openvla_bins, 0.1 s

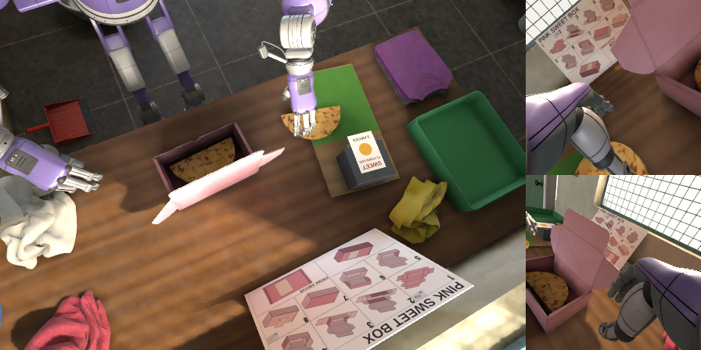R -372 -7 619, 21 16 96, 79 55 -27, 40, tips 15 19 124, 23 74 125, 6 74 125, -10 40 66. L 80 -166 811, -9 27 96, -32 -92 23, 96, tips 15 10 123, 21 -102 125, 4 -105 125, -13 -105 122. Base. Camera 843, 8 -27 -96

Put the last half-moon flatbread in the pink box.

128 128 128 128 128 128 108 128 128 128 128 128 128 128 128 128 128 128 128 144 126 135 127 130 134 255 128 129 128 128 127 128 128 128 128 128 128 128 128 128 128
